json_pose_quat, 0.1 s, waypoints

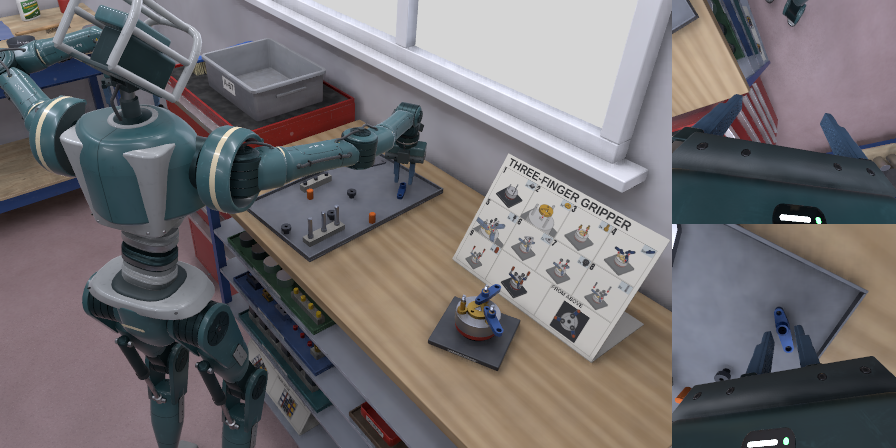R 598 -444 48, 0 1 -100, 9 -100 -1, 30. L 331 248 287, 0 0 -100, -42 91 0, 110. Base. Camera -896 -809 1023, 75 29 -60, 36 -93 -1
{"right": {"position": [0.598, -0.444, 0.048], "rotation": [0.005, -0.999, -0.044, 0.000], "gripper": 0.030}, "left": {"position": [0.331, 0.248, 0.287], "rotation": [0.002, -0.216, 0.976, 0.000], "gripper": 0.110}, "base": [0.000, 0.000, 0.000]}

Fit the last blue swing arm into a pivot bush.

{"right": {"position": [0.600, -0.442, 0.040], "rotation": [0.001, -0.999, -0.042, 0.001]}, "left": {"position": [0.331, 0.249, 0.286]}}
